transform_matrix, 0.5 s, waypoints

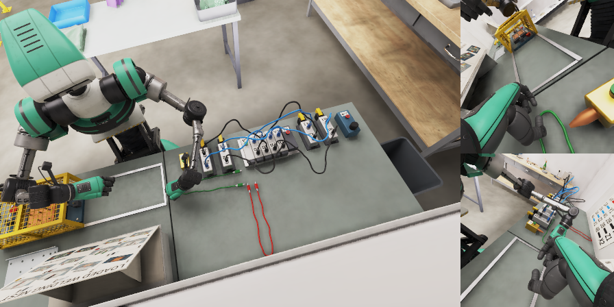R 427 -66 196, -26 3 -97, 12 99 0, 11, tips 17 28 106, 17 66 108, 6 43 74, -10 40 66, -21 39 59. L 512 165 19, -9 2 -100, 24 97 0, 11, tips 17 -28 106, 17 -66 108, 6 -43 74, -10 -40 66, -21 -39 60. Base. Camera 942 320 992, -44 13 -89, 45 89 -9
right matrix: -0.958 0.123 -0.259 0.427 0.118 0.992 0.034 -0.066 0.261 0.002 -0.965 0.196; gripper: 0.011; thumb: 0.017 0.028 0.106; index: 0.017 0.066 0.108; middle: 0.006 0.043 0.074; ring: -0.010 0.040 0.066; little: -0.021 0.039 0.059
left matrix: -0.965 0.244 -0.092 0.512 0.243 0.970 0.021 0.165 0.094 -0.002 -0.996 0.019; gripper: 0.011; thumb: 0.017 -0.028 0.106; index: 0.017 -0.066 0.108; middle: 0.006 -0.043 0.074; ring: -0.010 -0.040 0.066; little: -0.021 -0.039 0.060
base: 0.000 0.000 0.000

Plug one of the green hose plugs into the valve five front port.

right index: 0.017 0.066 0.107; middle: 0.006 0.044 0.074
left matrix: -0.967 0.249 -0.050 0.511 0.249 0.969 0.010 0.165 0.051 -0.003 -0.999 -0.007; thumb: 0.017 -0.028 0.107; little: -0.021 -0.040 0.059
